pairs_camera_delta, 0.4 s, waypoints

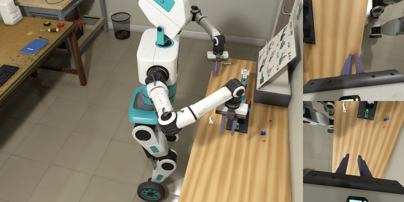R 352 139 1393, 4 74 67, 95 17 -25, 35. L 427 -181 2016, 4 74 67, -100 0 5, 12. Base. Camera 2110, -4 -74 -67

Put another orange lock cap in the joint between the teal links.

L: position x=+62 y=+1 z=-128 rotation rx=+0.5 ry=+6.3 rz=+5.3 grip=-12 | base forward=+0 left=+0 turn_left=+0.0
